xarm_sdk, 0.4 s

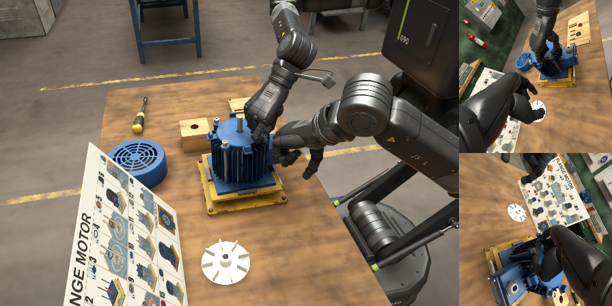R 508 103 183, 8 -9 -99, 78 63 1, 4, tips 15 34 106, 18 61 109, 6 45 63, -10 43 56, -22 41 51. L 494 283 243, 0 0 -100, -57 82 0, 22, tips 15 -21 124, 15 -72 125, 6 -44 74, -10 -40 66, -21 -39 59. Base. Camera 719 756 702, -15 -76 -64, -98 20 -1
right.set_servo_cartesian([507.9, 102.7, 183.2, 179.7, 7.2, 128.7])
right.set_gripper_position(33)
right.move_thumb(15.5, 34.2, 105.7)
right.move_index(18.5, 60.8, 109.4)
right.move_middle(6.4, 45.1, 62.6)
right.move_ring(-9.9, 42.6, 56.2)
right.move_little(-21.9, 41.3, 51.3)
left.set_servo_cartesian([494.3, 283.3, 242.8, -179.8, 0.2, -145.3])
left.set_gripper_position(195)
left.move_thumb(15.1, -21.1, 124.5)
left.move_index(15.4, -72.3, 125.2)
left.move_middle(6.4, -43.9, 74.4)
left.move_ring(-9.6, -39.9, 66.3)
left.move_little(-21.4, -39.0, 59.4)
base.move(0.0, 0.0, 0.0)

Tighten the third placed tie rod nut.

right.set_servo_cartesian([508.5, 103.3, 188.4, 179.8, 7.2, 130.2])
right.set_gripper_position(104)
right.move_thumb(15.9, 28.8, 106.2)
right.move_index(17.3, 66.7, 108.0)
right.move_middle(6.4, 44.5, 68.3)
right.move_ring(-9.9, 41.6, 60.2)
right.move_little(-21.4, 40.3, 54.9)
left.set_servo_cartesian([494.5, 283.2, 242.7, -179.9, 0.2, -145.3])
left.set_gripper_position(194)
left.move_thumb(15.1, -21.2, 124.5)
left.move_index(15.3, -73.0, 125.2)
left.move_middle(6.3, -43.9, 74.5)
left.move_ring(-9.7, -40.4, 65.8)
left.move_little(-20.9, -38.8, 59.5)
base.move(-0.1, 0.0, 0.0)
